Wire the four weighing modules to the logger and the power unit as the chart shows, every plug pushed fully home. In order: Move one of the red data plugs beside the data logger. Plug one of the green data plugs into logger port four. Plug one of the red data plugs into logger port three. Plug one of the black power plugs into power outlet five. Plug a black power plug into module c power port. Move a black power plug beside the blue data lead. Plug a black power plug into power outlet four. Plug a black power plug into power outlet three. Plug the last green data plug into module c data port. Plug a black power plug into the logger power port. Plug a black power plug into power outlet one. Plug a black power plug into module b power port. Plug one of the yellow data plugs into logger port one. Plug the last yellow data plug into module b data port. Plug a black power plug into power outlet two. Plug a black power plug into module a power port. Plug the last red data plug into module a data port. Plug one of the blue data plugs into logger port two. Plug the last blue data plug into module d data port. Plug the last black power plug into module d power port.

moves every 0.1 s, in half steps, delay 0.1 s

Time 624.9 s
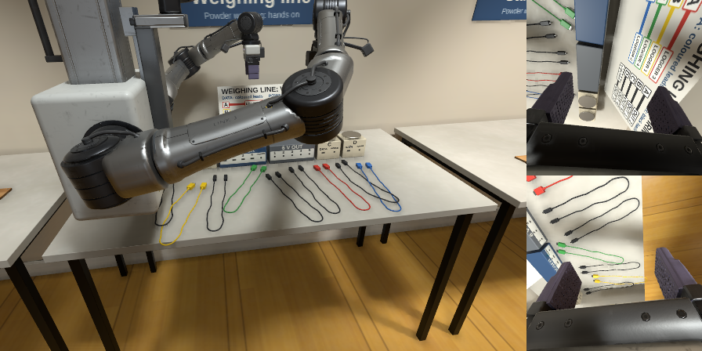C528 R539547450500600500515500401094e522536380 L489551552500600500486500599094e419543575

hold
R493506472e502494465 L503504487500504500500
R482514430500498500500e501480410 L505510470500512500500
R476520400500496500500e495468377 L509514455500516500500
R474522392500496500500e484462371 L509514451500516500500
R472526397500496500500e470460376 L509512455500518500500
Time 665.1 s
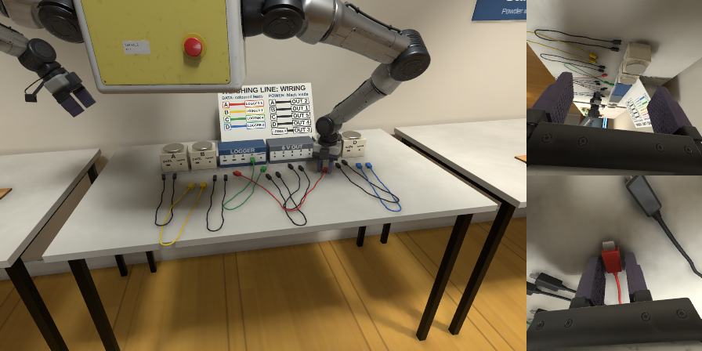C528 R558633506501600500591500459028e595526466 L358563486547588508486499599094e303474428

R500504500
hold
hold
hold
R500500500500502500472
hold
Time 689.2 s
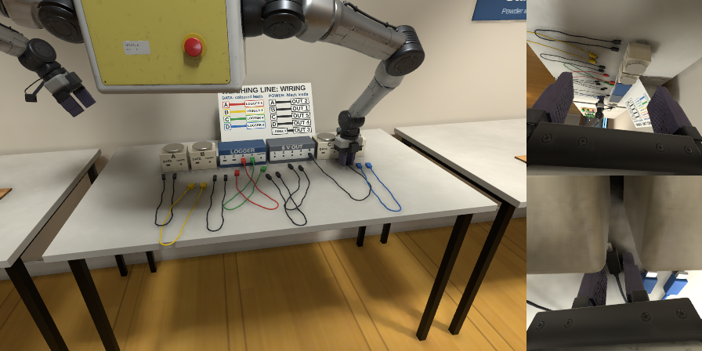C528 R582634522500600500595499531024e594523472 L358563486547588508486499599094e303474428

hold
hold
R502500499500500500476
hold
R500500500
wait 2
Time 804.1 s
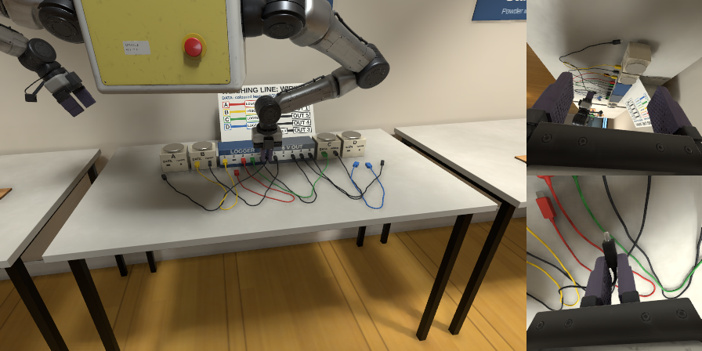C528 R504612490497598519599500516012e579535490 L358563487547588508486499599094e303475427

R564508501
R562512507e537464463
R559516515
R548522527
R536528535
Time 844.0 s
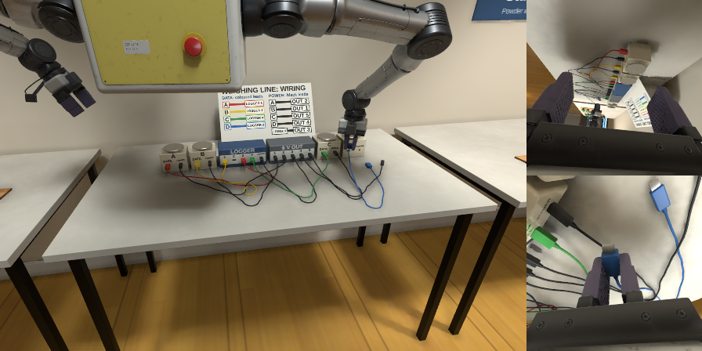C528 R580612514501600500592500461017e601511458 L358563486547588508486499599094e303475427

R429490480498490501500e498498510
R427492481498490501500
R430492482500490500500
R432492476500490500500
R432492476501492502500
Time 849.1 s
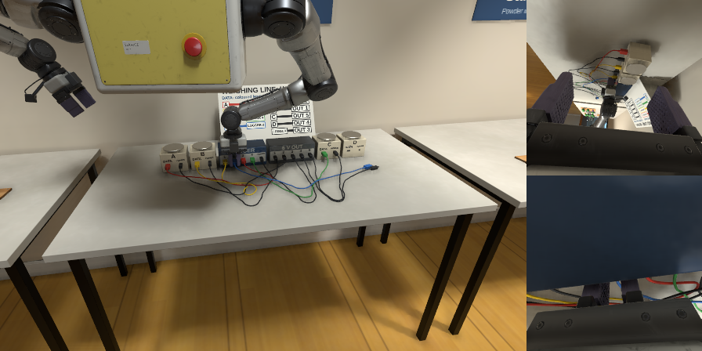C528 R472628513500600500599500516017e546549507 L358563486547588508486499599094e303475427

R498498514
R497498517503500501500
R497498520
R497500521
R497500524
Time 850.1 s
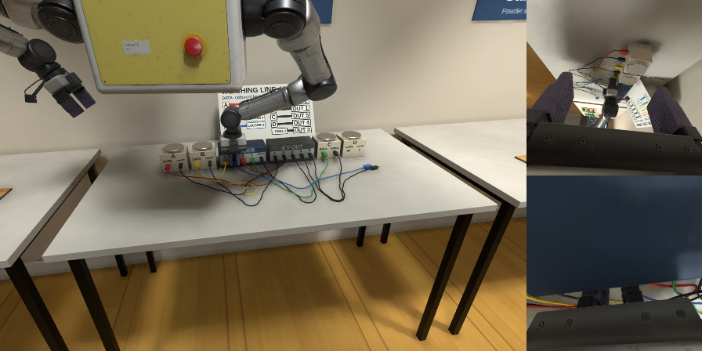C528 R472628514500600500599500516017e545549508 L358563486547588507486499599094e303475427

R498500514e500494504
R498500510503502501500
R500500504
R500500500500500500500
R500500496
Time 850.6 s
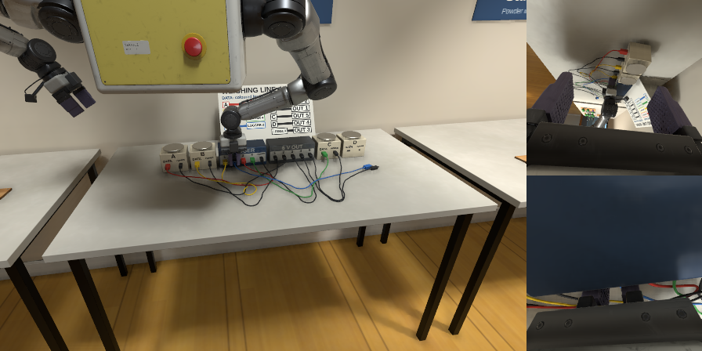C528 R472628514500600501599500516017e546548508 L358563486547588508486499599094e303475427

hold
hold
hold
R500500496498500501515
R500500496498500501509
hold
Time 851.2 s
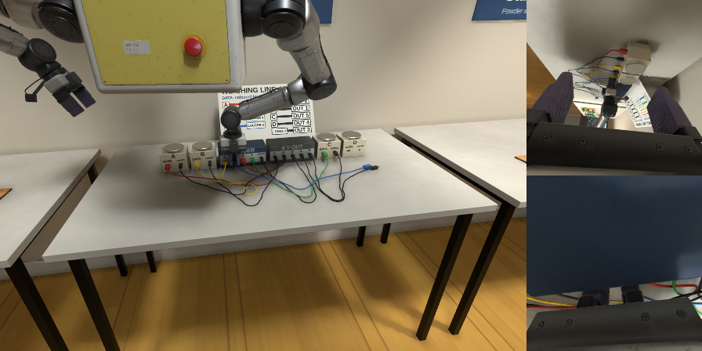C528 R472628514500600500599500516017e546548508 L358563487547588508486499599094e303475427

hold
hold
hold
hold
hold
hold
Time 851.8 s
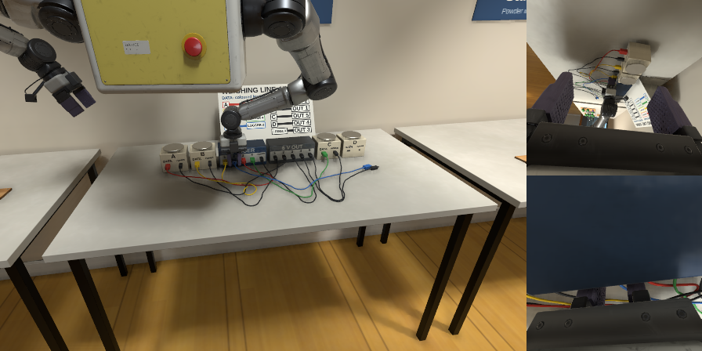C528 R472628514500600500599500516026e546549508 L358563486547588508486499599094e303475427

R501492497
R500480496
R500466496500502500500
R507456496500504500500
R530454489500512500500
R554460483500520500500
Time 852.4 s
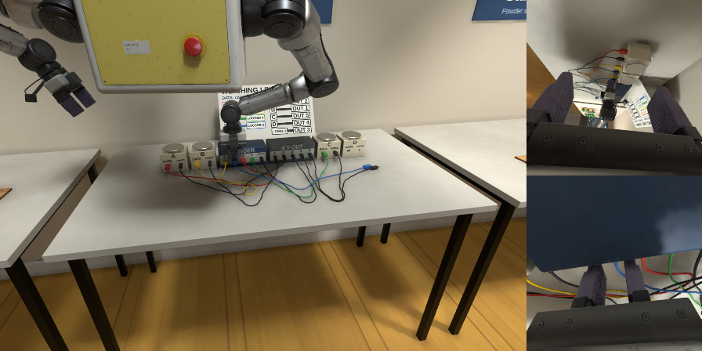C528 R472621513500600500599500515026e548546508 L358563486547588508486499599094e303475427

R575476480499526498500e570476471
R585492481499528498500e575476462
R587498485500528500500
R588498487500526500500
R588498491500526500500
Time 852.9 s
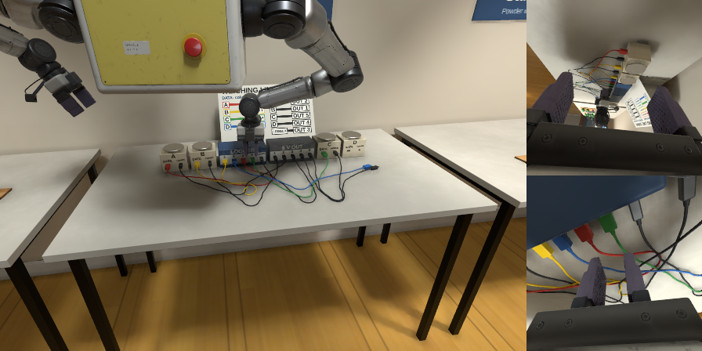C528 R491615508500600500600500492026e567540500 L358563487547588508486499599094e303475427

R589500498500528500500
R589502502500528500500e559466448
R587502503500528500500e553464450
R587502503500528500500e549466450
R589502502500528500500
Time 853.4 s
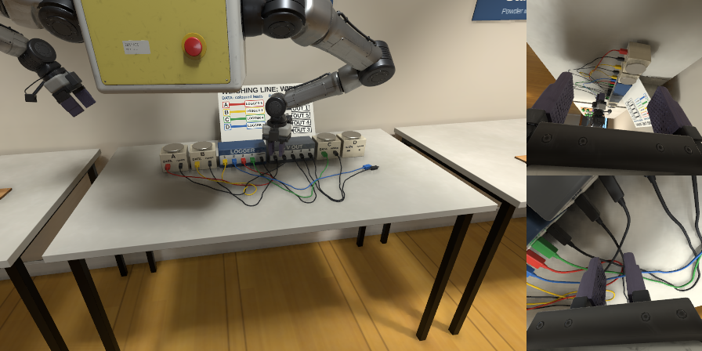C528 R514615507500600500595500468026e583532485 L358563486547588508486499599094e303475427

R590500501499528498500
R590500501499528498500
R591502503500526500500
R591502503500526500500
R591500503500528500500
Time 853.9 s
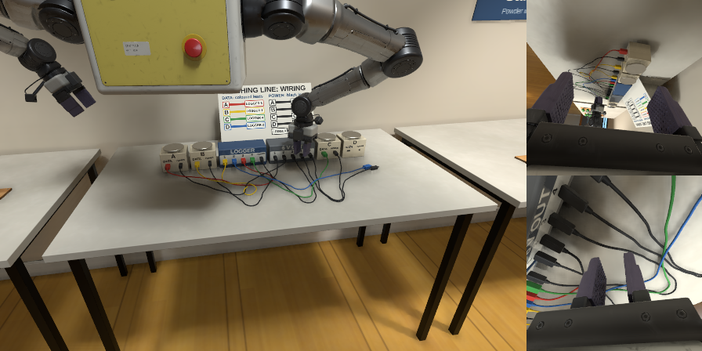C528 R538616508500600500583500445026e594524471 L358563486547588508486499599094e303475427

R589498504500528500500
R589496504500528500500e519466466
R591498503500528500500
R590500506500528500500
R588504505500526500500
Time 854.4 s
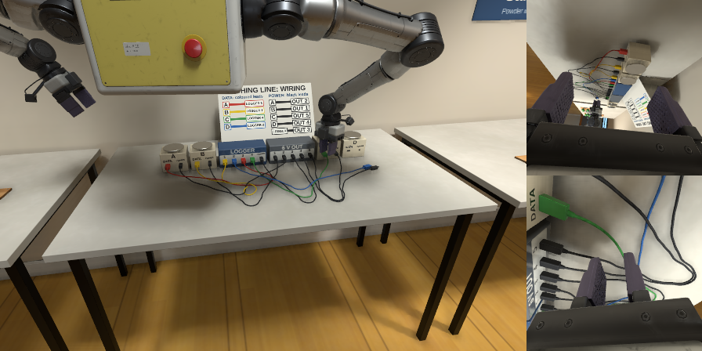C528 R561615509500600500566500425026e600515460 L358563486547588508486499599094e303475427

R589502502500526500500
R589500499499528498500
R586506501501528497500
R575518502502524499500
R548534502500516500500
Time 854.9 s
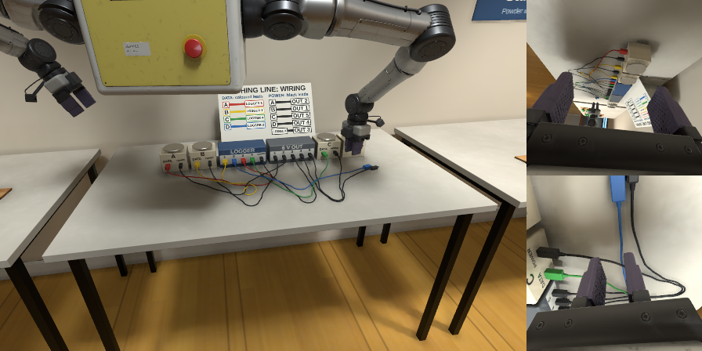C528 R585616510500600500546500411026e602512454 L358563486547588508486499599094e303475427

R521544503500508500500
R503540501
R497528499
R499514498
hold
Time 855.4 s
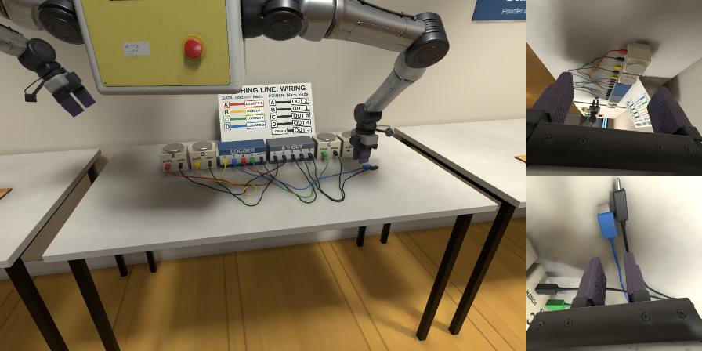C528 R591625510500600500539500408026e600516457 L358563486547588508486499599094e303475427

hold
hold
R501504502
R500510504
R496516506
R496522509
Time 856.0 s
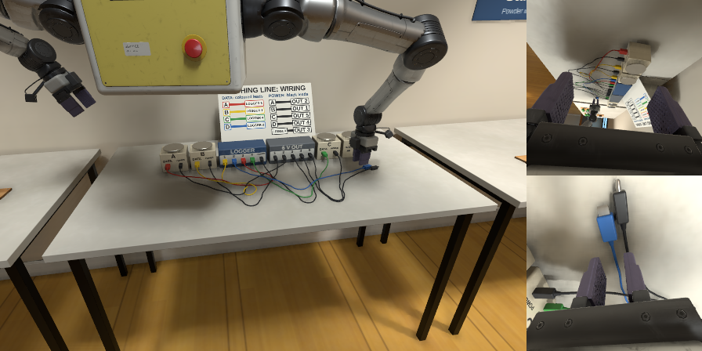C528 R591627510500600500539500408026e600518458 L358563486547588508486499599094e303475427

R497526508e489514523
R498528505
R502524499
R507518492
R515508495
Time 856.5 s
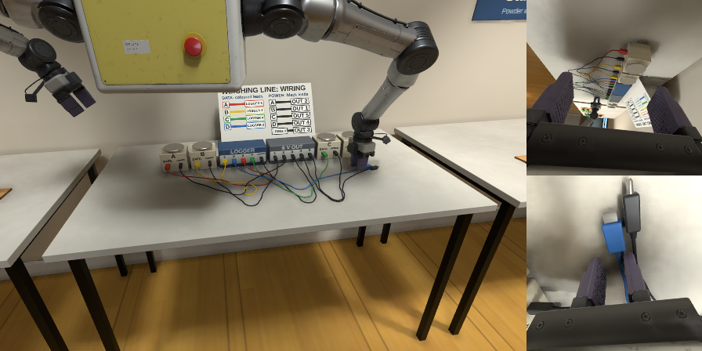C528 R591633512500600500539500408026e598521463 L358563487547588508486499599094e303475427

R521504503
R524502508
R521500510
R517500507
R513500504
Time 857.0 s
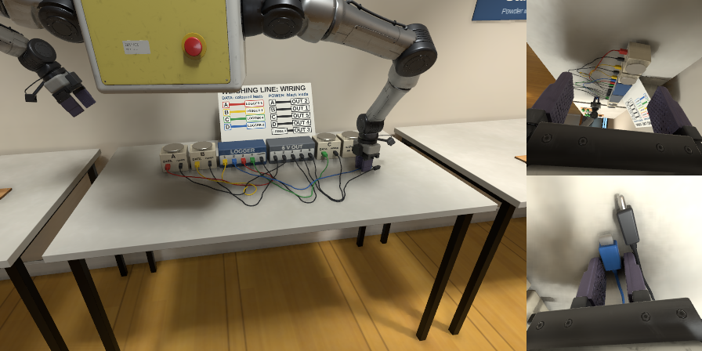C528 R596634512500600500539500408026e597522463 L358563486547588508486499599094e303475427

R511500503
R506500504
hold
hold
hold
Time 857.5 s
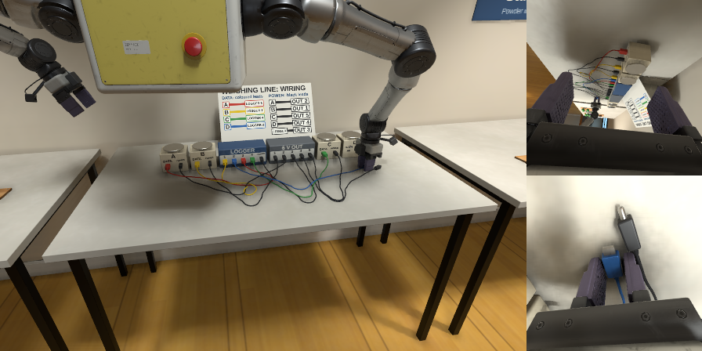C528 R598634513500600500539500408026e597523463 L358563486547588508486499599094e303475427

R500500500500500500474
hold
hold
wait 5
R500498500
R500496500
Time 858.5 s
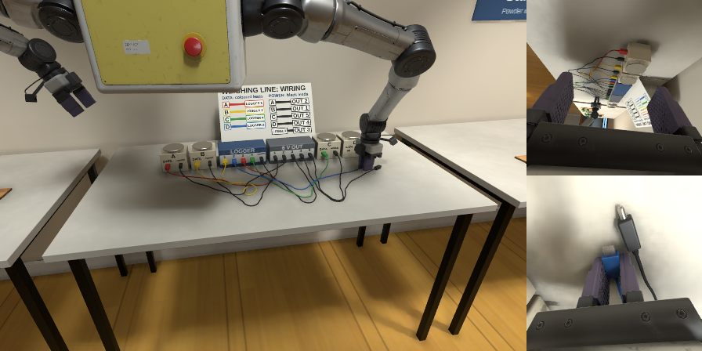C528 R598634513500600500539500408017e597523463 L358563486547588508486499599094e303475427

R501492502
R500490500
R498488501
R498488501
R496486502500496500500
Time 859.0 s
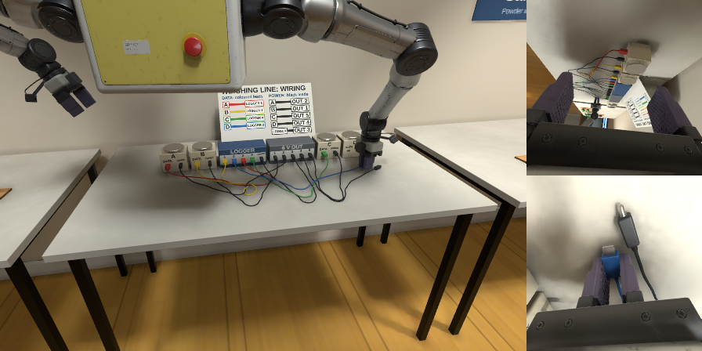C528 R598632513500600500539500408017e598522463 L358563486547588508486499599094e303475427

R497486499500490500500
R498484501500480500500
R498484501500472500500
R496484502500468500500
R493486504498466501500
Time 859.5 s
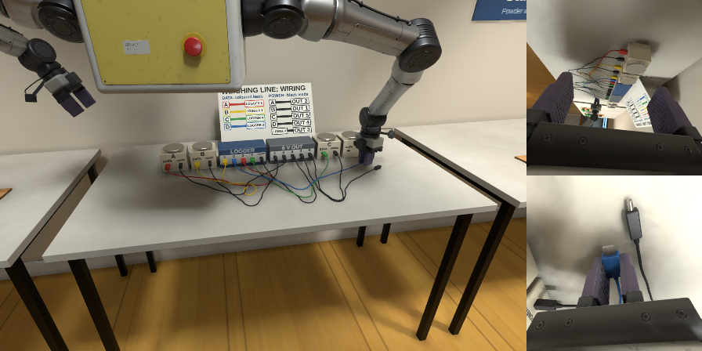C528 R597628513500600500551500414017e599519461 L358563486547588508486499599094e303475427

R491488505498466501500
R491490505500466500500
R491492505500466500500
R489496505500468500500
R486498507500468500500
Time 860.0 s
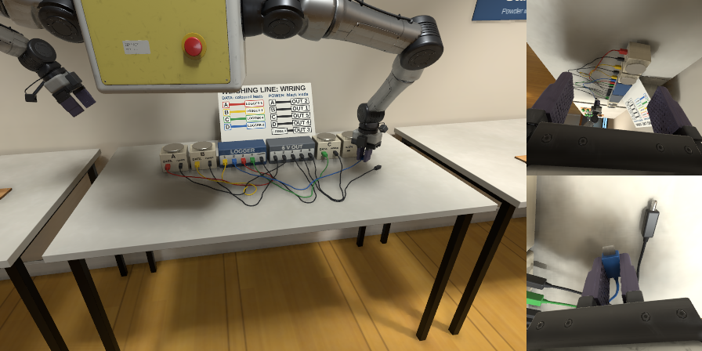C528 R595625514500600500575500434017e599518461 L358563486547588508486499599094e303475427

R485498510500466500500
R488500511500466500500
R490502512500466500500
R491502513500466500500
R494502514500466500500e495500516
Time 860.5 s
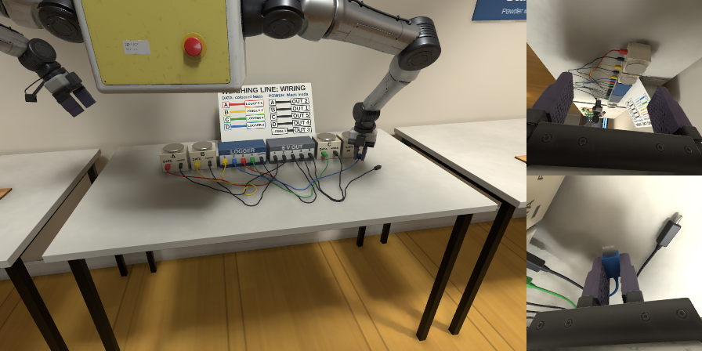C528 R592625517500600500591500459017e599519462 L358563486547588508486499599094e303475427

R496504513500468500500
R497504515500468500500
R497504515500466500500
R497504515500466500500
R498504514500466500500
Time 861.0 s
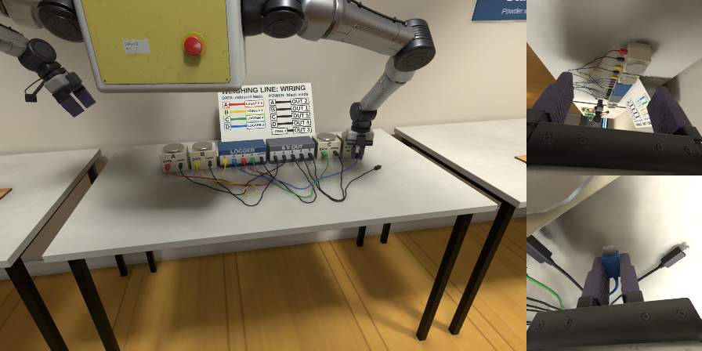C528 R591626521500600500599500489017e597520466 L358563486547588508486499599094e303475427

R497504513500468500500
R497504513500476500500
R497502513500484500500
R498502514500490500500
R498502514
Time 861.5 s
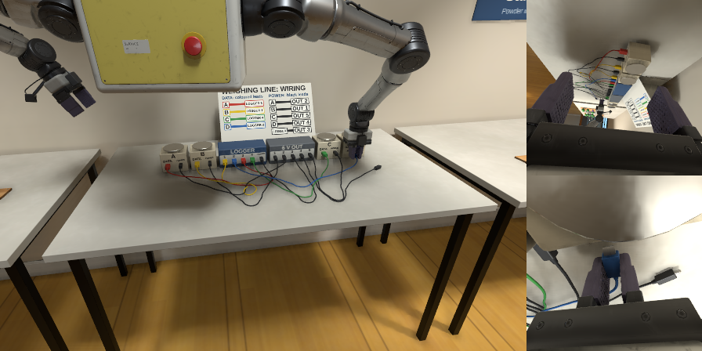C528 R591627525500600500599500514017e596522469 L358563486547588508486499599094e303475427

R497502513
R499500512
R500500509
R499500507
R498502505
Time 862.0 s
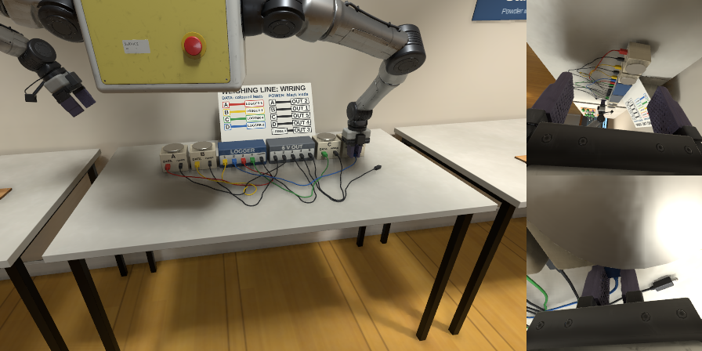C528 R590627528500600500599500516017e594523471 L358563486547588508486499599094e303475427

R498502505
R498502505
hold
R499500503
hold
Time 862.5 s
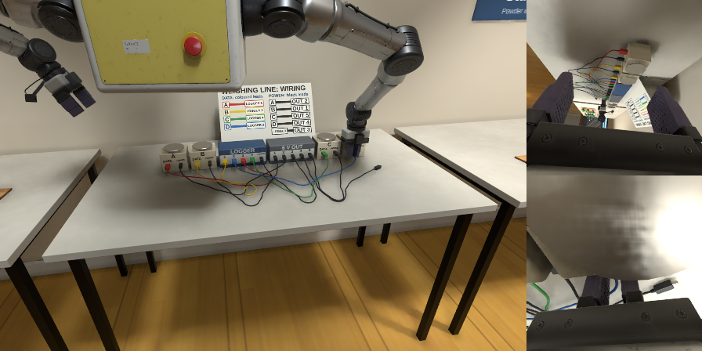C528 R590628529500600500599500516017e594523472 L358563486547588508486499599094e303475427

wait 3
R501500506
R501500511
R499498512
R499498507
R501500506
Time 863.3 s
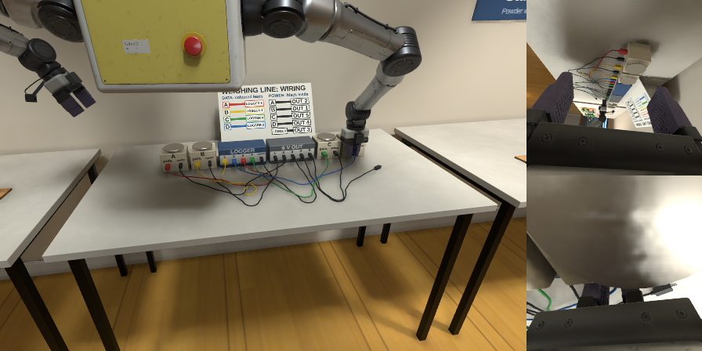C528 R590628531500600499599500516017e593524473 L358563487547588508486499599094e303475427

R500500509
R498500510
R498500510
R498500510
hold
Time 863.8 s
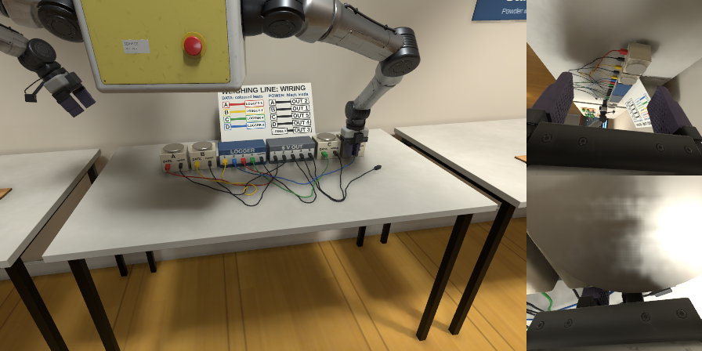C528 R590628532500600499599500516017e593524474 L358563486547588507486499599094e303475427

hold
R497500513
R497500517
R497500517503500501500
R498500519
R497500521
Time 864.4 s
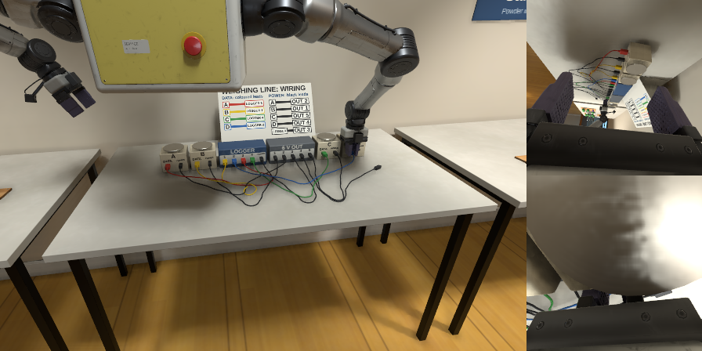C528 R589628533500600499599500516017e592525474 L358563486547588507486499599094e303475427

R497500524
R497500521504502500500
R497500524
hold
hold
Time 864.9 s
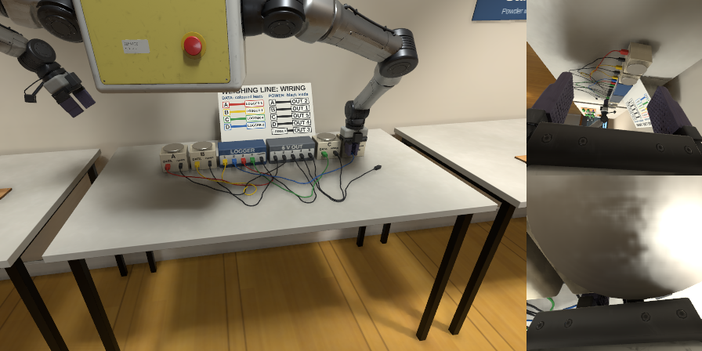C528 R589628534500600500599500516017e592525475 L358563486547588507486499599094e303475427

R497500520
R498500514502500499500
R498498510
R498498505
R500498500
R501498497500500500500
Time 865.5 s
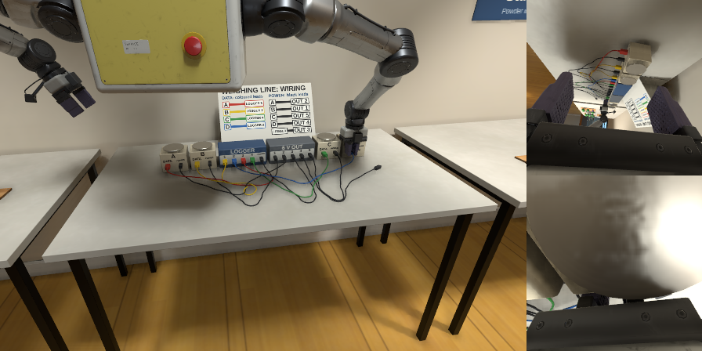C528 R589628534500600500599500516017e592525475 L358563486547588508486499599094e303475427

R500498496
hold
hold
R500498496500500500514
R500498496500500500509e502492504
hold
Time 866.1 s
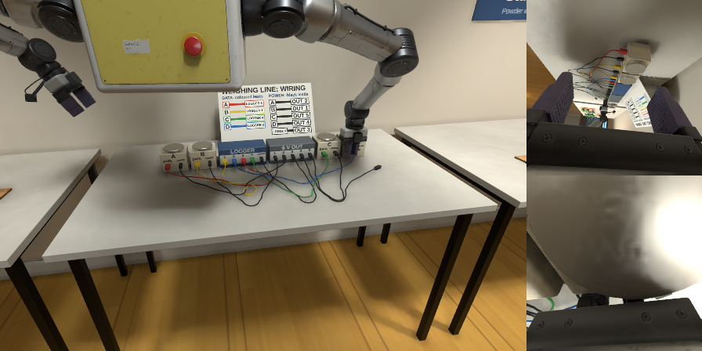C528 R589628534500600500599500516017e592525474 L358563487547588508486499599094e303475427

hold
hold
hold
hold
R500502500
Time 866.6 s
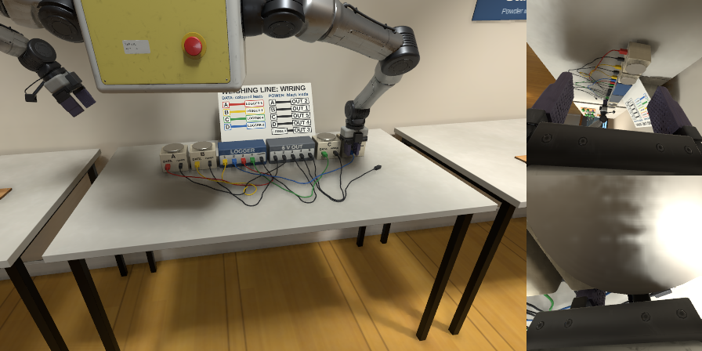C528 R589627533500600500599500516026e593524475 L358563487547588508486499599094e303475427

hold
hold
hold
R500496500
R501492497
R501486497
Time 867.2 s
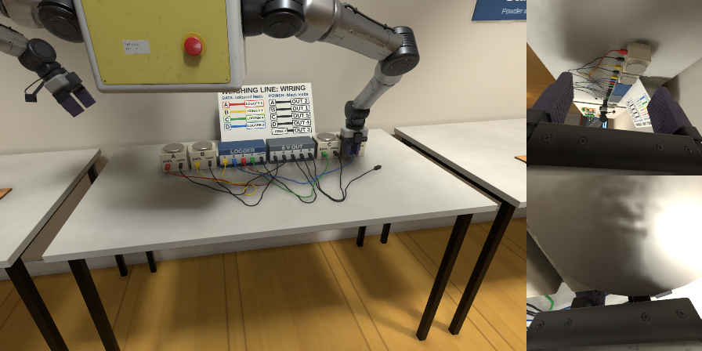C528 R589627533500600500599500516026e593524475 L358563486547588508486499599094e303475427

R501482497
R501476497
R502470495500502500500
R506470490498514501500
R509472487498524501503
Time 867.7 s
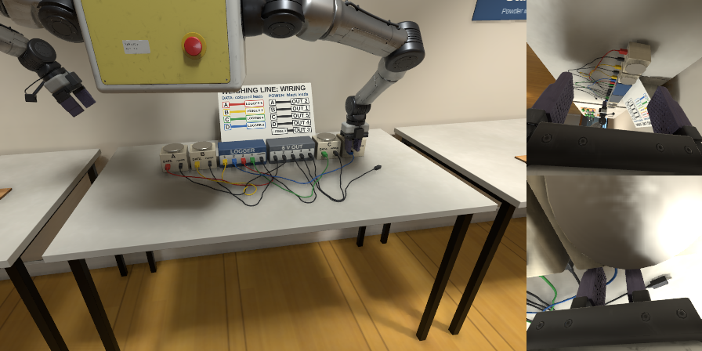C528 R589622532500600500599500516026e595520472 L358563486547588508486499599094e303475427

R512482480500530500500
R517488476500534500500
R519494472500536500500
R523496470500536500503
R522498473500534500495
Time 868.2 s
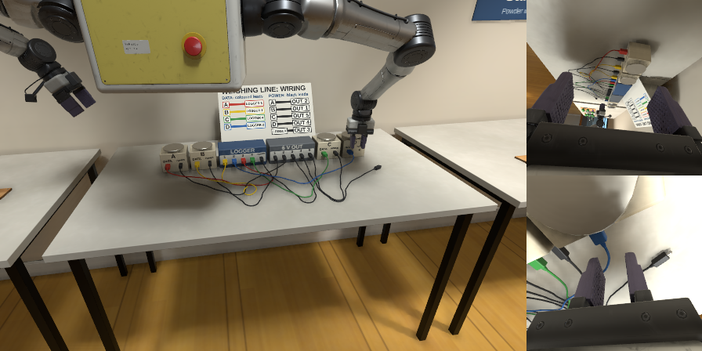C528 R593617526500600500599500488029e598517466 L358563486547588508486499599094e303475427

R523498475500534500500
R520500474500534500500
R521500471500534500505
R521500471500534500500
R521500471500534500500
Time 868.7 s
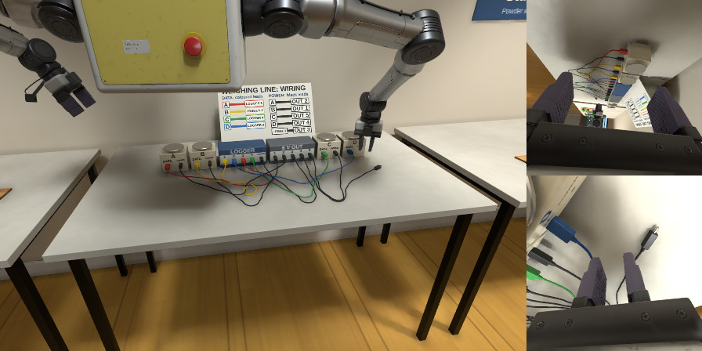C528 R599617519500600500591500457024e600514460 L358563486547588508486499599094e303475427

R519502472500534500500
R519502475500534500500
R519506475500536500500
R519510477500534500500
R516520483500534500500
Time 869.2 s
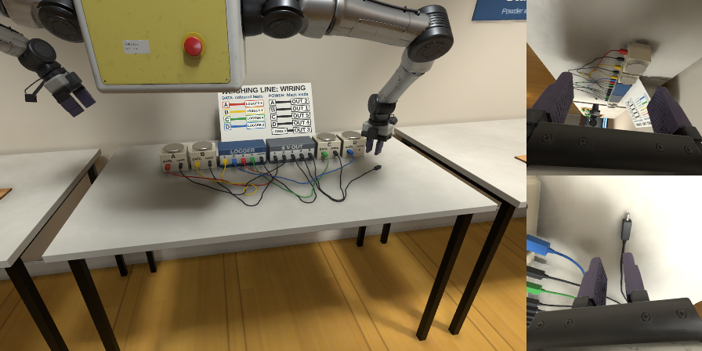C528 R604617512500600500572500431024e601512455 L358563486547588508486499599094e303475427

R511524490500532500500
R503526496500522500500
R500522500500512500500
R500516500500506500500
R500510500
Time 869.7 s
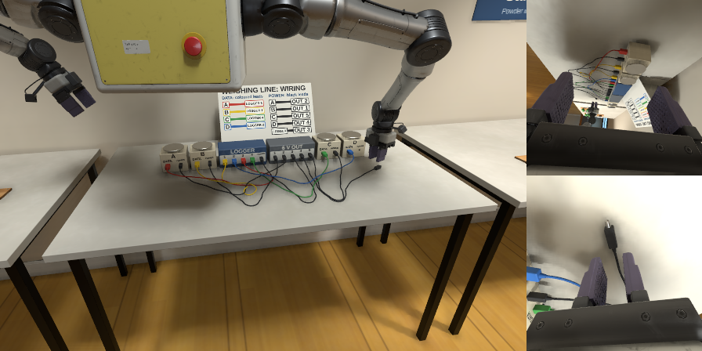C528 R606623509500600500554500416024e601515456 L358563486547588508486499599094e303475427

hold
hold
hold
R503504501
R504512503500498500500e497504513
R505520506500496500500
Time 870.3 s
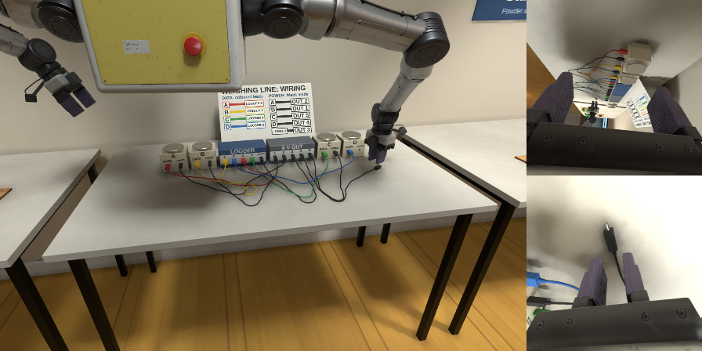C528 R606625509500600500554500416024e600516457 L358563486547588508486499599094e303475427

R508524507502494499500
R506528504
R504526503
R502520504
R501516502
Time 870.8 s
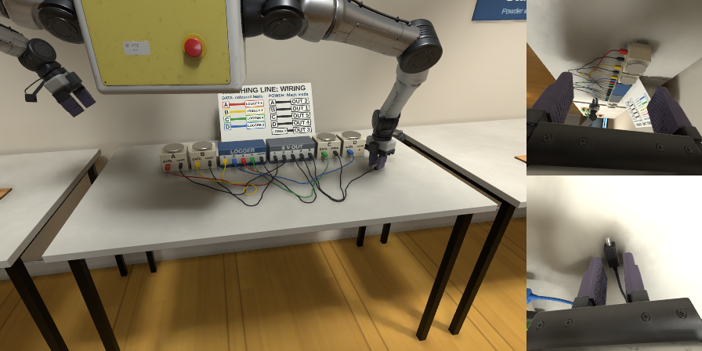C528 R608631510500600500556500417024e599520461 L358563486547588508486499599094e303475427

R502512499
R501508497
R500504500
hold
hold
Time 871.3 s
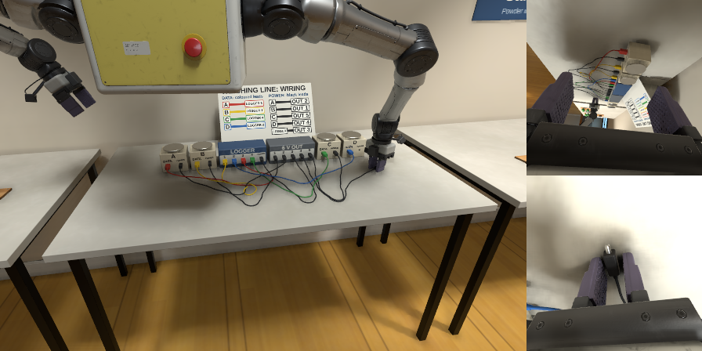C528 R608634511500600500556500417024e598522462 L358563486547588508486499599094e303475427

hold
R500500500500498500476
hold
hold
hold
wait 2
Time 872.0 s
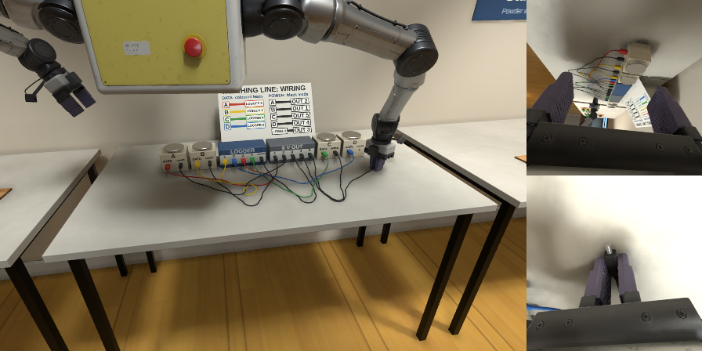C528 R608634511500600500557500418013e598522462 L358563486547588508486499599094e303475427

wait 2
R500498500
R500496500
R500492500
R498488501
R498484501
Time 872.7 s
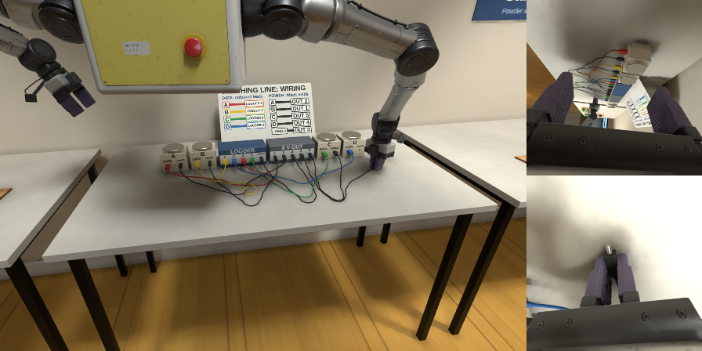C528 R608633511500600500557500418012e598522462 L358563486547588508486499599094e303475427

R498482501
R498482501498490501500
R497482504498480501500
R496482506500472500500
R496482506500468500500
